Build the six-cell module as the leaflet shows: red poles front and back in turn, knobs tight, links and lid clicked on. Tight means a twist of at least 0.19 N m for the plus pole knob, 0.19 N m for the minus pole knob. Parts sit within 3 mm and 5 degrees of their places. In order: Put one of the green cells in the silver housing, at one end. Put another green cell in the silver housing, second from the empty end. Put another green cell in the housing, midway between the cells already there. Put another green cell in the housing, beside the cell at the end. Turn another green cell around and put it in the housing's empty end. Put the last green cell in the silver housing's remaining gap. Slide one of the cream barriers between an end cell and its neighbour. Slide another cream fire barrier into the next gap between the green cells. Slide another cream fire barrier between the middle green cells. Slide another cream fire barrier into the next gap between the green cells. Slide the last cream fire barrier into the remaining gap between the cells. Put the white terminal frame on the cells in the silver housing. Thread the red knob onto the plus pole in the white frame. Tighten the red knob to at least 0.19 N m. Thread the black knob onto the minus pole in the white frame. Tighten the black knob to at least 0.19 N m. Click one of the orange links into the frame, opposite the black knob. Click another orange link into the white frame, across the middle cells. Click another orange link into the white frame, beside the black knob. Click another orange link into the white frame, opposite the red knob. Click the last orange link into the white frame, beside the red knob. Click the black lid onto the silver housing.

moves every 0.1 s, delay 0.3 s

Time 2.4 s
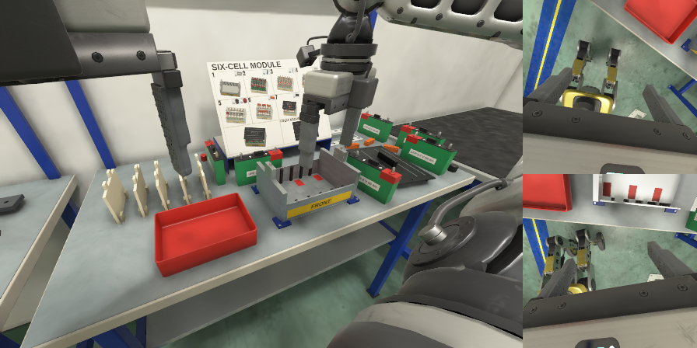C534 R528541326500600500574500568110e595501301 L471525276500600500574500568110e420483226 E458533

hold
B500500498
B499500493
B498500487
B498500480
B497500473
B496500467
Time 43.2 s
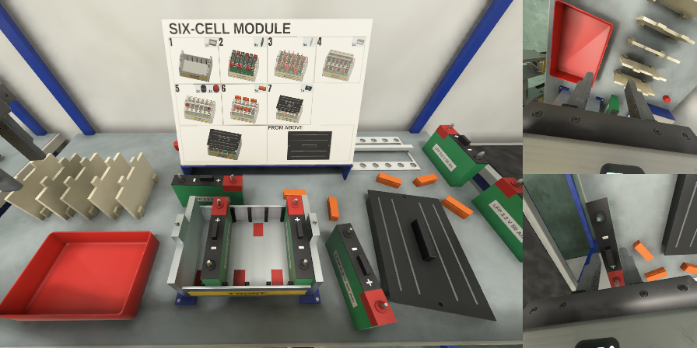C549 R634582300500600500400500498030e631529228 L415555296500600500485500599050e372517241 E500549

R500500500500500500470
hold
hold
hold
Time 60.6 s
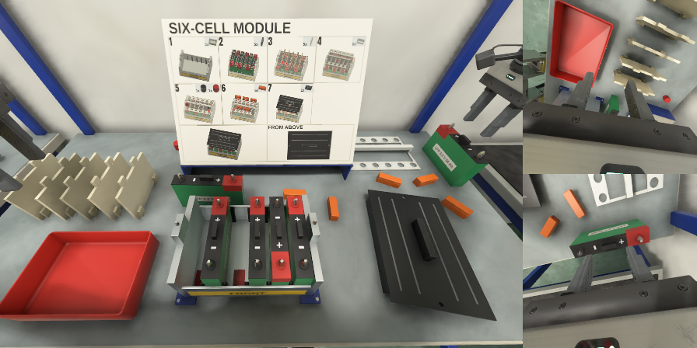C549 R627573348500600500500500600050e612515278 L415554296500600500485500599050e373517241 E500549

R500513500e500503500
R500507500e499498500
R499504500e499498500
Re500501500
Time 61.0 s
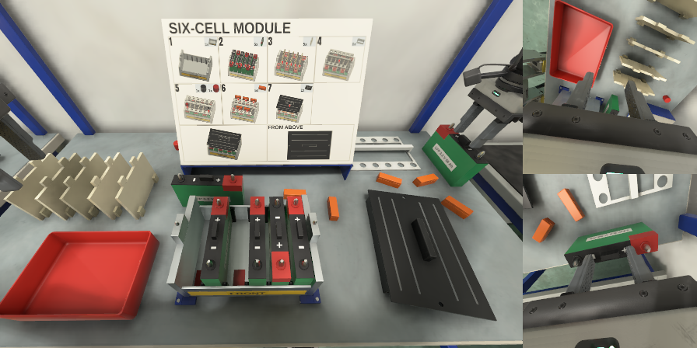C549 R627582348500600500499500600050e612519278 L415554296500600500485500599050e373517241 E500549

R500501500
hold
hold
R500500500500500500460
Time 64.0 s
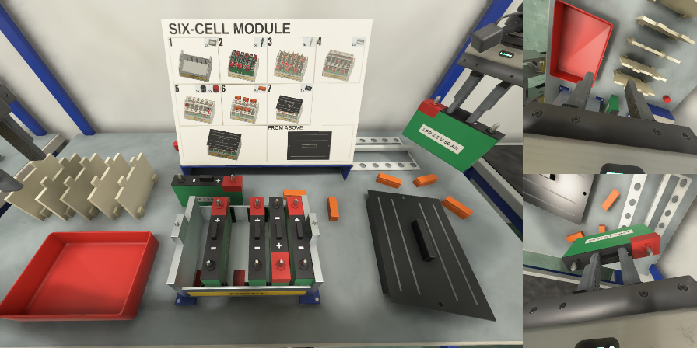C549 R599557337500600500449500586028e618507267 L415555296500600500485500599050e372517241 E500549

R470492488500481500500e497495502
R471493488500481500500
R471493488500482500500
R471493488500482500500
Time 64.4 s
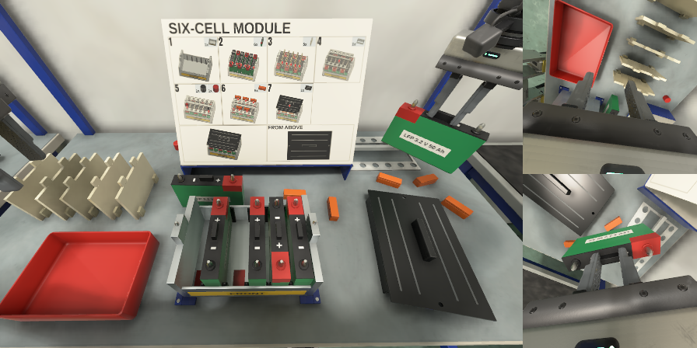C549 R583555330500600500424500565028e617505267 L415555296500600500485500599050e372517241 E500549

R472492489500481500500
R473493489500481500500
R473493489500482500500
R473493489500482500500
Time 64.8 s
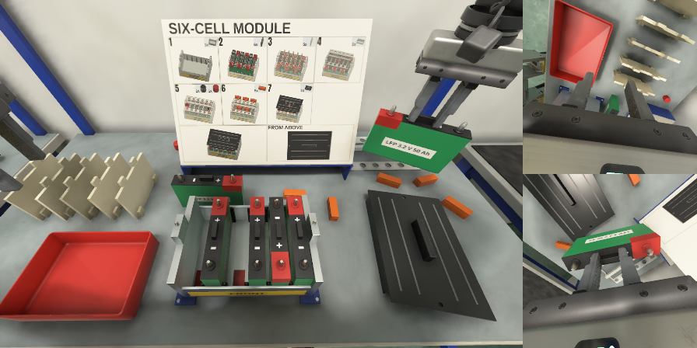C549 R571553325500600500409500541028e615503269 L415555296500600500485500599050e372517241 E500549

R472493489500481500500
R473493489500481500500e490491507
R473493489500482500500e489491508
R473493489500482500500e489492509
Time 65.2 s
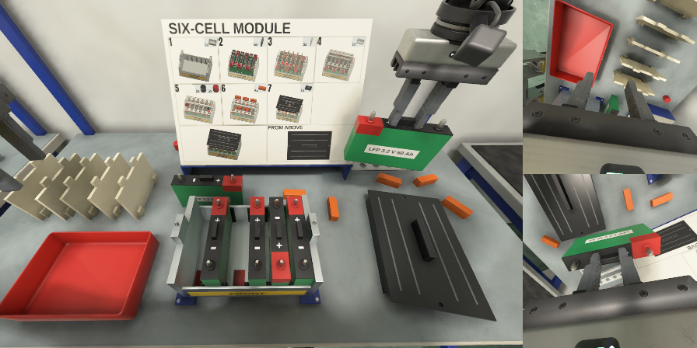C549 R559551320500600500401500513028e611501272 L415555296500600500485500599050e372517241 E500549

R473493489500481500500e488493509
R473493489500481500500e487493509
R473493489500482500500e486493510
R472493489500482501500e485493510
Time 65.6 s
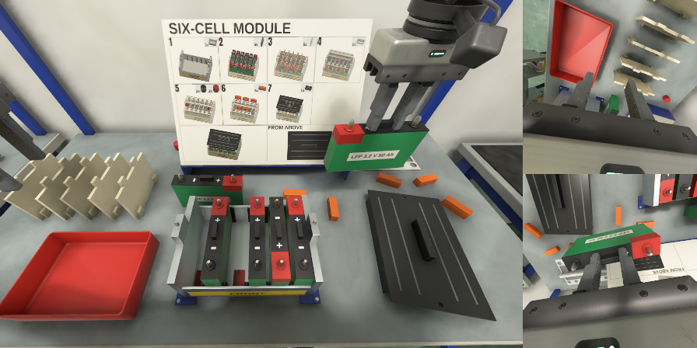C549 R547549315500600500401500484028e606498276 L415555296500600500485500599050e372517241 E500549

R472494489500481500500e484493510
R472493488500481500500e482493511
R472493488500482500500e482493510
R471493489500482500500e480493510
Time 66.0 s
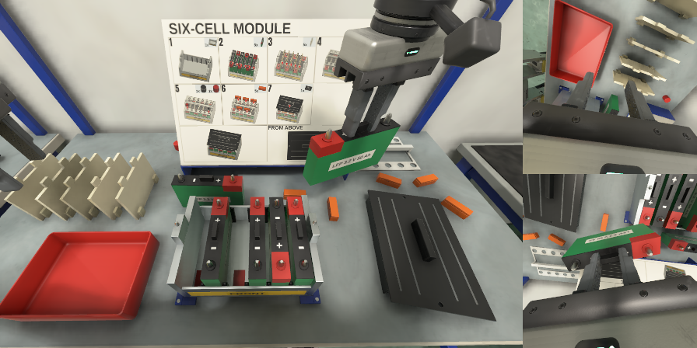C549 R535547311500600500410500456028e599495281 L415555296500600500485500599050e372517241 E500549

R471493489500482500500
R470493488500481501500
R470493487500481501500
R470492487501482500500
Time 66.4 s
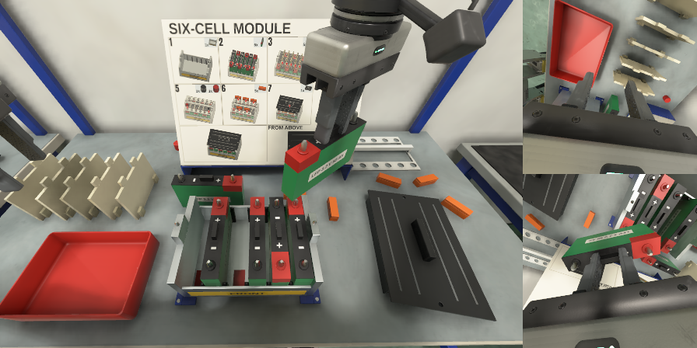C549 R522545306500600500426500433028e590492286 L415555296500600500485500599050e372517241 E500549

R468492487501482500500
R467492487500481500500
R466493486500481500500
R465492486500482500500
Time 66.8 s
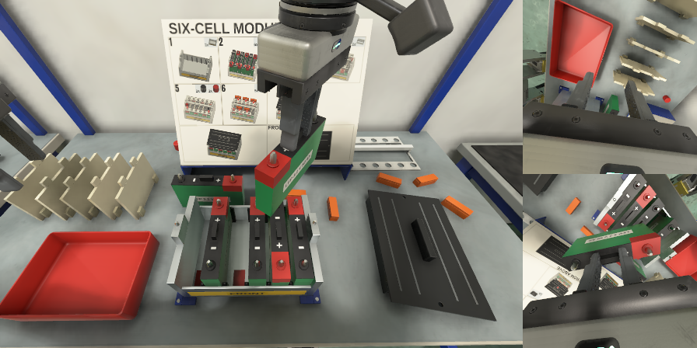C549 R509543300500600501448500414028e579490290 L415555296500600500485500599050e372517241 E500549

R463492485500482500500e464495503
R460494483500482501500e461496501
R458498483500482501500e459499501
R462510485500486500500e461504501
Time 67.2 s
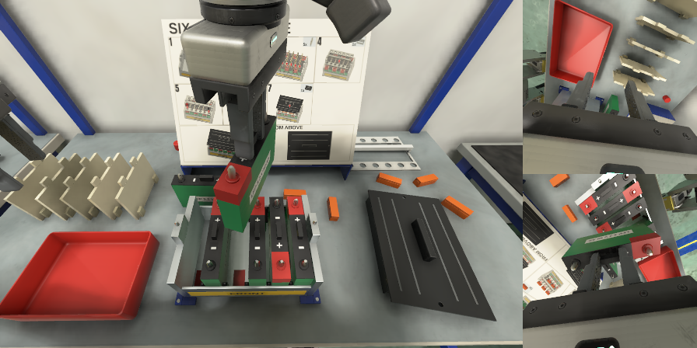C549 R493540294500600500475500403028e563489293 L415555296500600500485500599050e373517241 E500549

R468523487500491500500e468509502
R482532493500495500500e481513505
R495534498e494514507
R502531500e499513506
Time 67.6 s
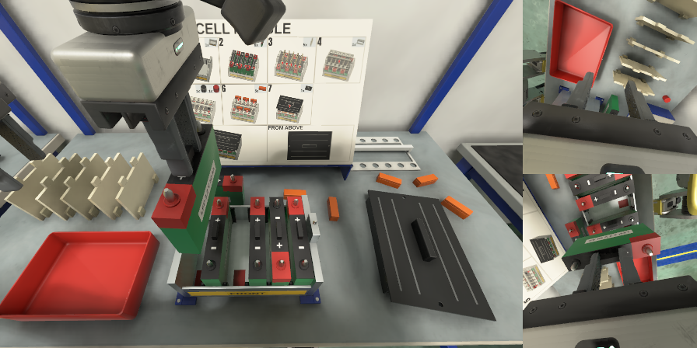C549 R476543287500600500499500400028e546491294 L415555296500600500485500599050e373517241 E500549

R501526500e499511505
R499520500e497508503
R498516500e496506502
R498513500e497506502
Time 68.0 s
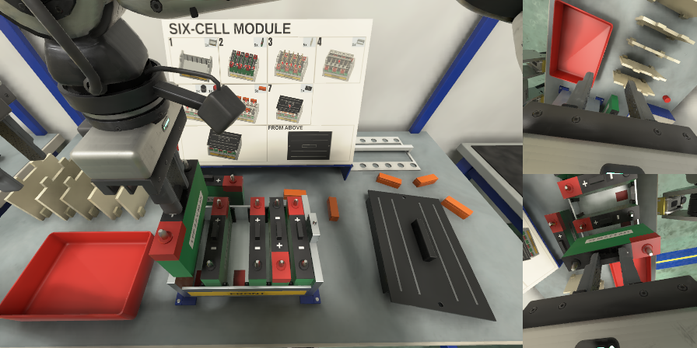C549 R473558286499600500502500400028e544497296 L415555296500600500485500599050e372517241 E500549

R500511500e498505502
R500511499e499505502
R500512500e499506502
R500516500e498508502
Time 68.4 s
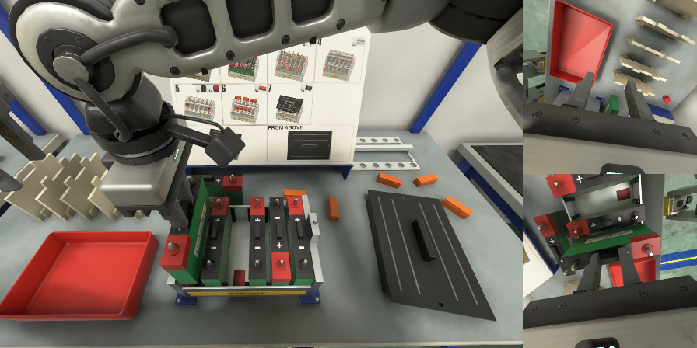C549 R472566286500600500502500400028e543500297 L415555296500600500485500599050e373517241 E500549

R500520500e496508502
R500519499
R500514499
R500509500
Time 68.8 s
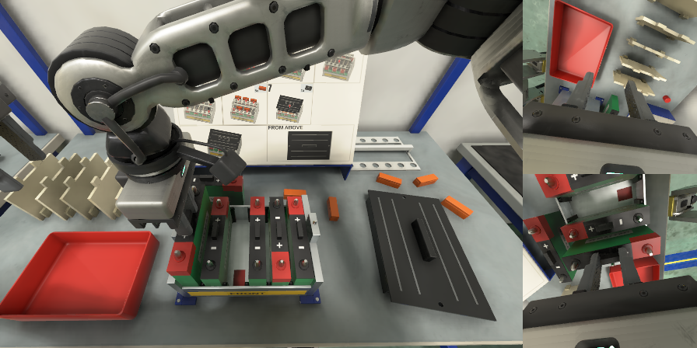C549 R472572286500600500502500400028e542502298 L415555296500600500485500599050e373517241 E500549

R500506500
R500502500
hold
hold
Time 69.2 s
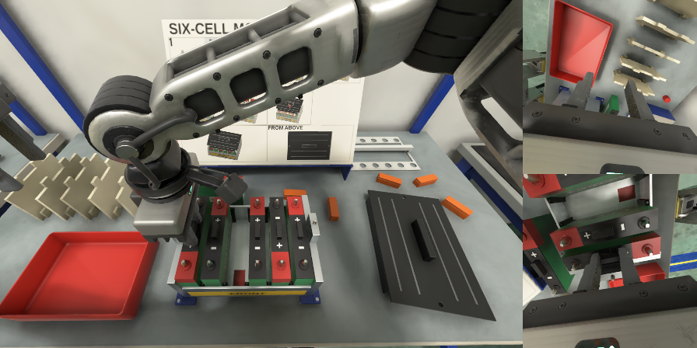C549 R472581286500600500502500400028e540506299 L415555296500600500485500599050e373517241 E500549

R500500500500500500512
hold
hold
hold
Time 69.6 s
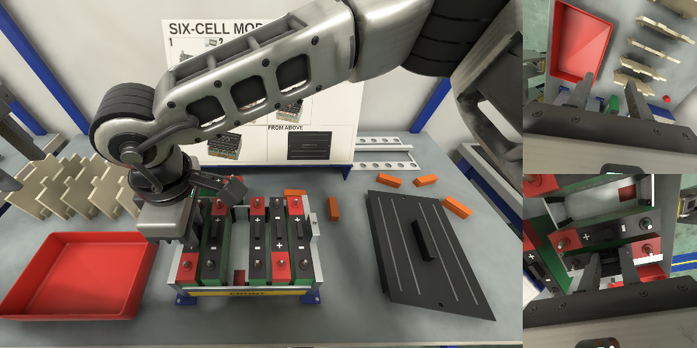C549 R472582286500600500502500400032e540507299 L415555296500600500485500599050e372517241 E500549

R501496500
R501489500
R500479502
R500470506
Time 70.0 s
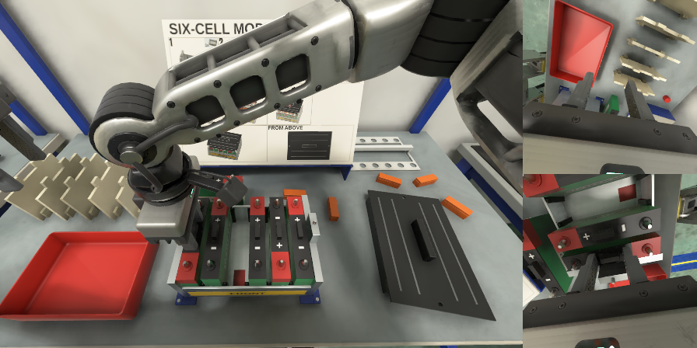C549 R472581286500600500502500400040e540506299 L415555296500600500485500599050e373517241 E500549

R500469518500501500500
R500473533
R499481545500502500490
R499491550
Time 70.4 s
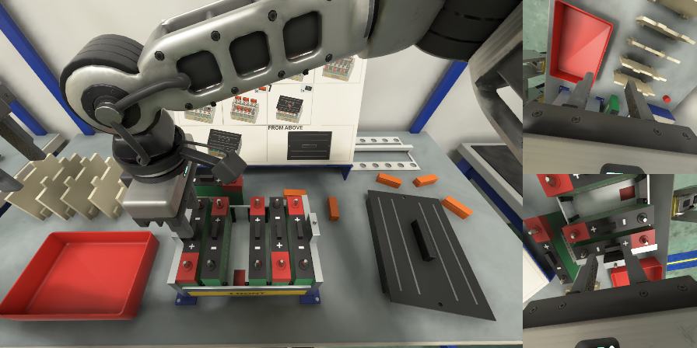C549 R472571288499600500502500400040e542503298 L415555296500600500485500599050e373517241 E500549

R500503546500501499500
R500513536
R499518524
R499518511
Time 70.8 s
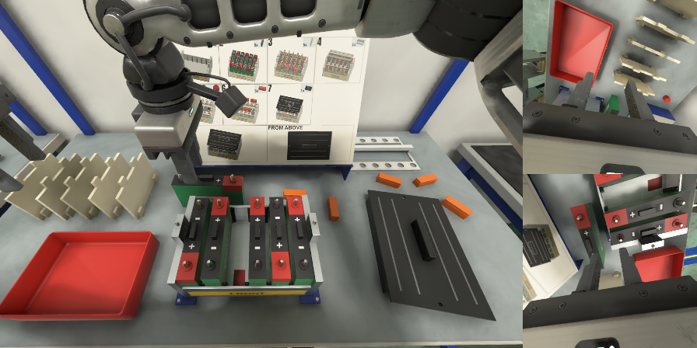C549 R472565310500600500499500400030e543504299 L415555296500600500485500599050e372517241 E500549

R500513504
hold
R500501500
hold
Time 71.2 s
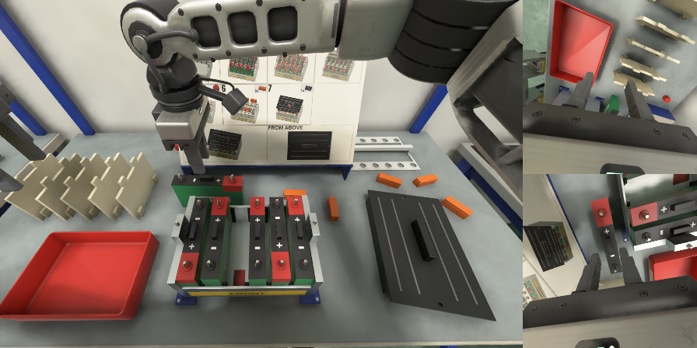C549 R472572316500600500499500400030e541509300 L415555296500600500485500599050e373517241 E500549

hold
R500509499500501500500
R500518499
R500521499
R500518500
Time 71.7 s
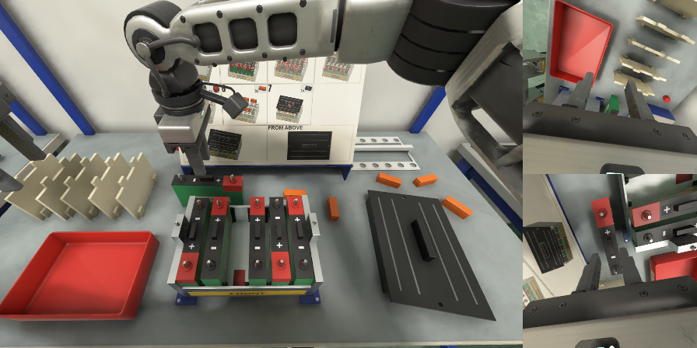C549 R472572316500600500499500400030e541509300 L415555296500600500485500599050e372517241 E500549

R500512500
R500507500
R500504500
R500503500
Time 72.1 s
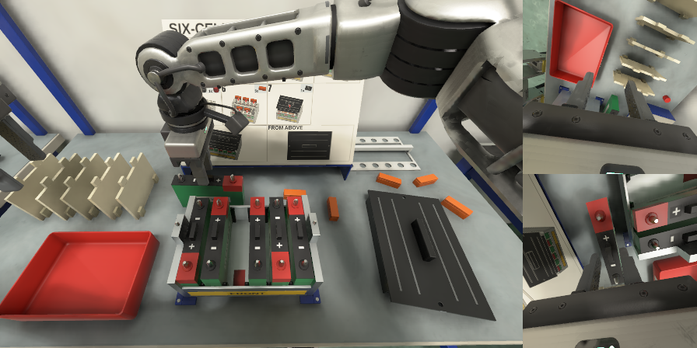C549 R472580316500600500498500400030e541513301 L415555296500600500485500599050e372517241 E500549

hold
hold
R500500500500500500470
hold
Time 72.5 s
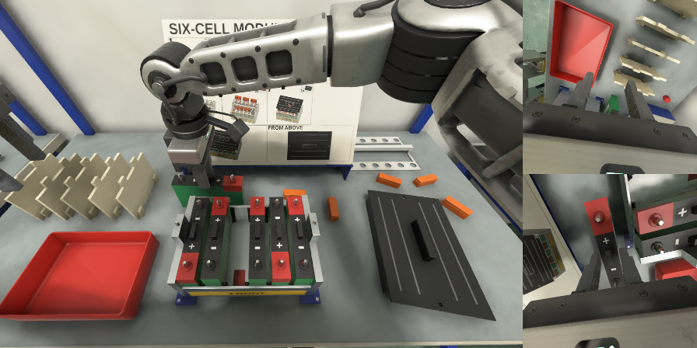C549 R472583316500600500498500400030e541514301 L415555296500600500485500599050e372517241 E500549

hold
hold
R500499499
R500494499
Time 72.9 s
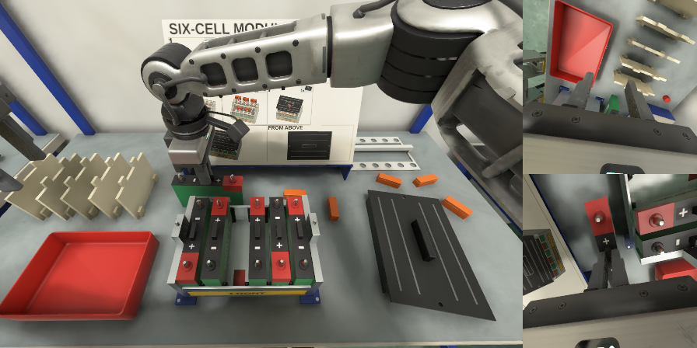C549 R472583316500600500498500400007e541514301 L415555296500600500485500599050e372517241 E500549

R500487500
R500480501
R500477500
R500475500
R500479500
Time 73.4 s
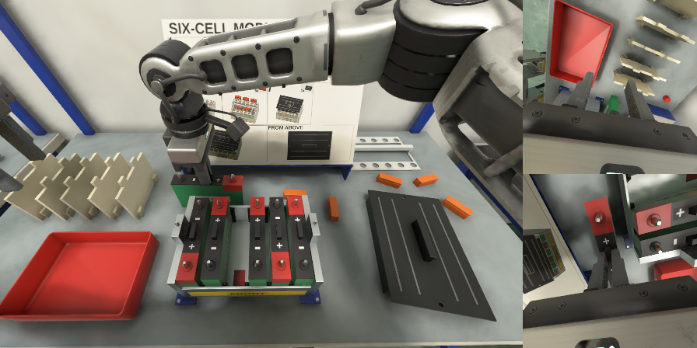C549 R472580316500600500498500400008e541512301 L415555296500600500485500599050e373517241 E500549

R500488500
R500495500
R500497500
hold
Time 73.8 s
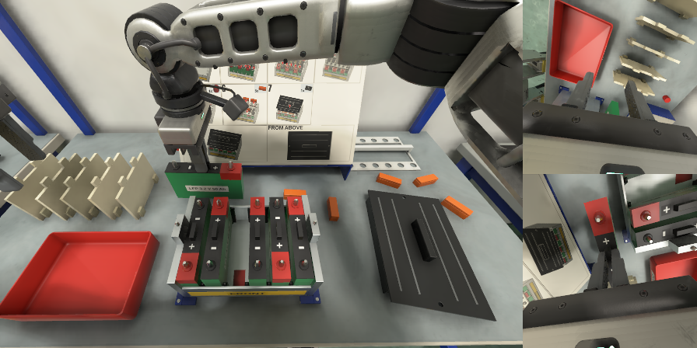C549 R472572316500600500498500400008e542509300 L415555296500600500485500599050e373517241 E500549

R500496499500501500500
R500489499500503500500
R500480499500506501500
R501475498500510501500
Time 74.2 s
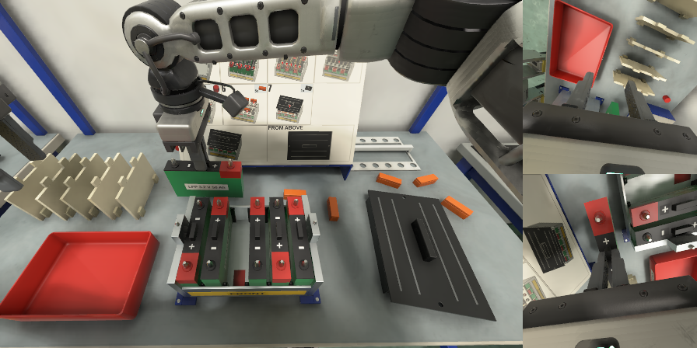C549 R472571316500600500498500400008e542509300 L415555296500600500485500599050e373517241 E500549

R502475497500514500500
R503475496500517500500e502482494
R504476495500518500500
R505478493500518500500
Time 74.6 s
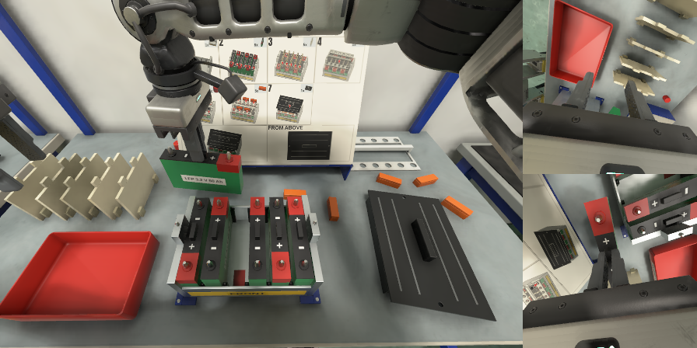C549 R472563315500600500483500402008e542504299 L415555296500600500485500599050e372517241 E500549

R505480491500518500500
R506482489500518500500
R506484488501518500500
R507486487500518500500
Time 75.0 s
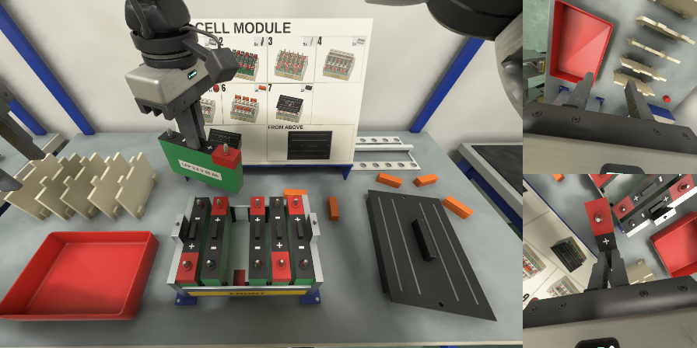C549 R474554313500600500459500409008e544498297 L415554296500600500485500599050e373517241 E500549

R508488487500518500500
R509491486500518500500
R510493485500518500500
R510495484500518499500
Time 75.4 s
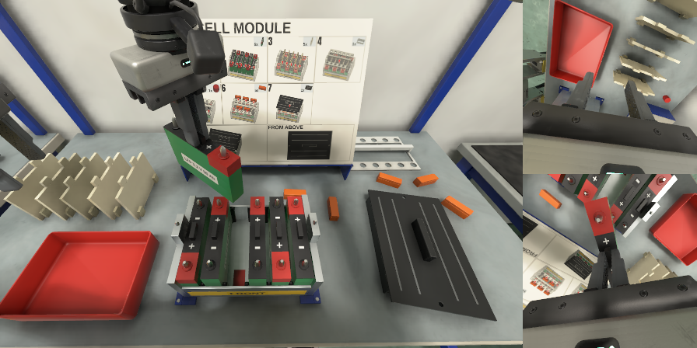C549 R477548307500600500433500426008e549491294 L415554296500600500485500599050e373517241 E500549

R510496484500518500500
R510497483500518500500
R510499483500518500500
R510501483500518500500
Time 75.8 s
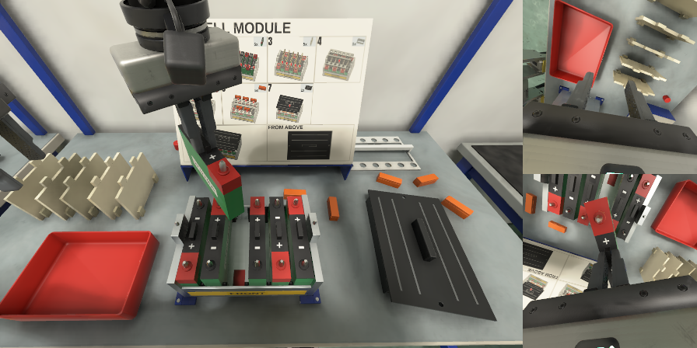C549 R482547300500600500415500448008e553487292 L415554296500600500485500599050e373517241 E500549

R511504483499518500500e508489493
R511508483499518500500e507490493
R510512484500517500500
R508518487500515499500
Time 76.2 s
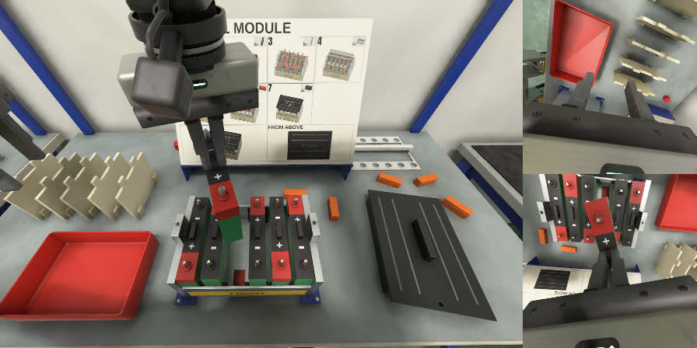C549 R486549293500600500404500474008e558483289 L415555296500600500485500599050e373517241 E500549

R506522490500512499500
R503523494
R501521498500501500500
R500517499
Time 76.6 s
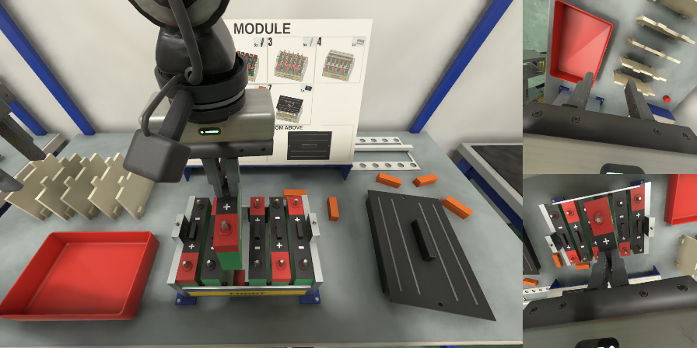C549 R490558287500600500400500497008e559481288 L415555296500600500485500599050e373517241 E500549

R501514499
R501513500
R500515500
R500519500
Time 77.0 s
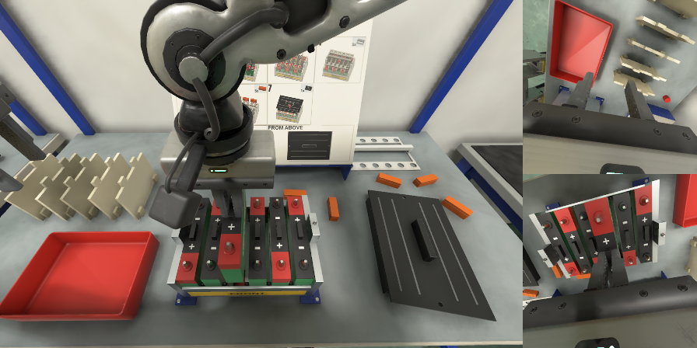C549 R490566286500600500400500498008e557483290 L415555296500600500485500599050e373517241 E500549

R500522500
R500518500
R500513500
R500509500
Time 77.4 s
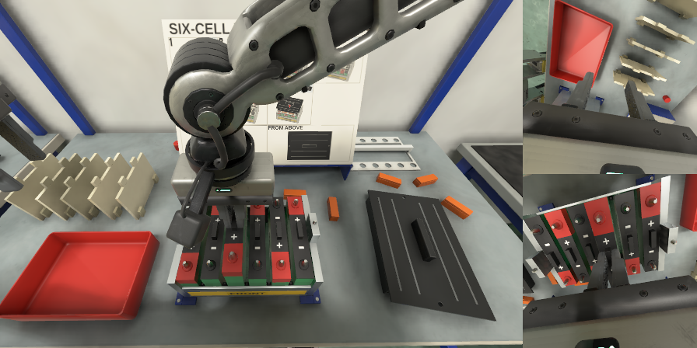C549 R490576286500600500400500498008e554488292 L415555296500600500485500599050e373517241 E500549

R500505500
R500501500
hold
hold
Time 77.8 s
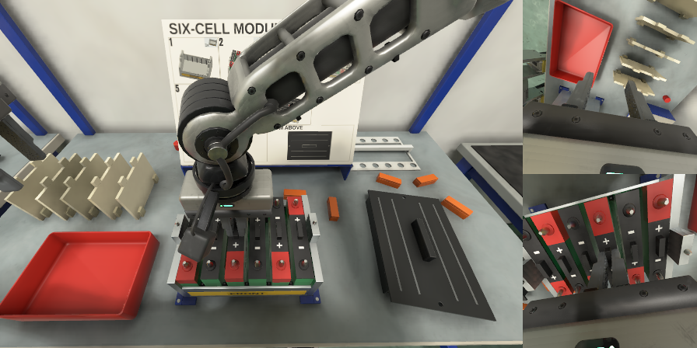C549 R490582286500600500400500498008e552490294 L415555296500600500485500599050e373517241 E500549

R500500500500500500512
hold
hold
hold
R501497500 L499496501500499500478
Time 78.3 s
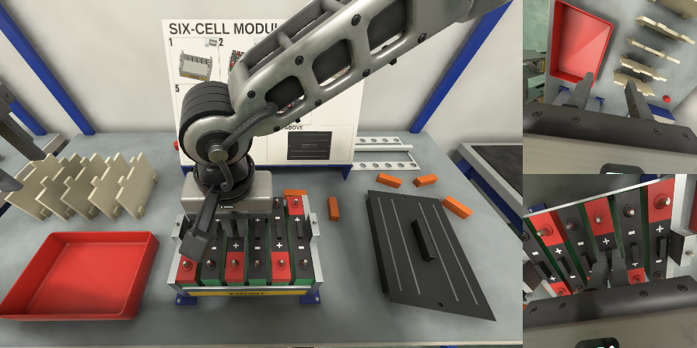C549 R490582286500600500400500498019e552490294 L415555296500600500485500599050e372517241 E500549

R501491500 L498489502500497500500
R501483500 L493485505500494500500
R504474500500498500500 L487487510500489500500
R513469501500495500500 L483492513500485500500
R527469503500490500500 L481498514500484500500
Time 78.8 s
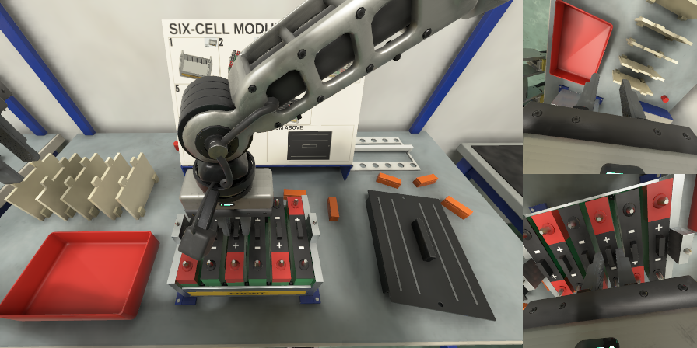C549 R490579286500600500400500498020e554488293 L414552297500600500482500598028e373516241 E500549

R539474504500487500516 L481502515500483500500
R546480505500485500500 L482504515500482500500
R547485505499483499500e551503485 L483506513500482501500
R546488505499482499500 L483507512500483501500
